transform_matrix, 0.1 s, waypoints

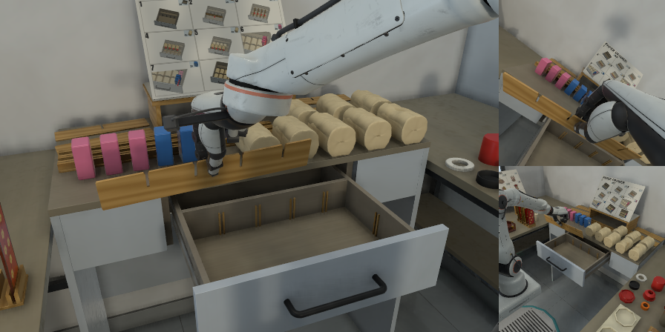R 613 169 238, 31 -1 -95, 95 1 31, 0, tips 21 56 176, 33 75 179, 9 76 177, -14 60 80, -31 59 72. Base. Camera -82 334 583, 85 -29 -44, -33 -94 -1
matrix: -0.003 0.949 0.314 0.613 1.000 0.006 -0.011 0.169 -0.012 0.314 -0.949 0.238; gripper: 0.000; thumb: 0.021 0.056 0.176; index: 0.033 0.075 0.179; middle: 0.009 0.076 0.177; ring: -0.014 0.060 0.080; little: -0.031 0.059 0.072
base: 0.000 0.000 0.000

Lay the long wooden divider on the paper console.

matrix: -0.002 0.956 0.294 0.621 1.000 0.003 -0.004 0.182 -0.005 0.294 -0.956 0.239; thumb: 0.024 0.083 0.166; index: 0.030 0.060 0.173; middle: 0.008 0.064 0.171; ring: -0.015 0.060 0.080; little: -0.030 0.059 0.072
base: -0.001 0.000 0.000
